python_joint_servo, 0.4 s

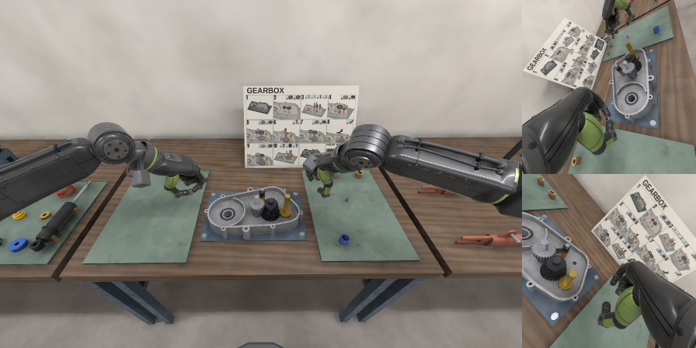R joints 86 49 -86 111 62 -68 49, 505 -151 116, -4 -2 -100, 95 31 -4, 21, tips 16 21 106, 17 71 107, 7 44 74, -10 41 66, -21 39 59. L joints 78 59 -76 107 90 -58 -9, 480 187 119, 0 0 -100, -58 81 0, 0, tips 17 -35 106, 19 -56 108, 6 -44 68, -10 -41 60, -21 -41 55. Torso joints 335. Base. Head 0 43. Camera 105 0 540, 73 0 -68, 0 -100 0
right.servo_j([1.496, 0.852, -1.504, 1.944, 1.082, -1.180, 0.856])
right.gripper.move(0.021)
right.move_thumb(0.016, 0.021, 0.106)
right.move_index(0.017, 0.071, 0.107)
right.move_middle(0.007, 0.044, 0.074)
right.move_ring(-0.010, 0.041, 0.066)
right.move_little(-0.021, 0.039, 0.059)
left.servo_j([1.358, 1.029, -1.329, 1.868, 1.579, -1.019, -0.152])
left.gripper.move(0.000)
left.move_thumb(0.017, -0.035, 0.106)
left.move_index(0.019, -0.056, 0.108)
left.move_middle(0.006, -0.044, 0.068)
left.move_ring(-0.010, -0.041, 0.060)
left.move_little(-0.021, -0.041, 0.055)
torso.move(0.335)
base.move(0.000, 0.000, 0.000)
head.move(-0.001, 0.751)

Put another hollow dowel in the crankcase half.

right.servo_j([1.467, 0.992, -1.538, 1.795, 1.253, -0.968, 0.434])
right.gripper.move(0.017)
right.move_thumb(0.016, 0.024, 0.106)
right.move_index(0.017, 0.069, 0.107)
right.move_middle(0.006, 0.044, 0.074)
right.move_ring(-0.010, 0.040, 0.065)
right.move_little(-0.021, 0.040, 0.059)
left.servo_j([1.368, 1.028, -1.324, 1.868, 1.586, -1.030, -0.149])
left.move_thumb(0.018, -0.037, 0.106)
left.move_index(0.019, -0.053, 0.107)
torso.move(0.329)
head.move(0.001, 0.751)
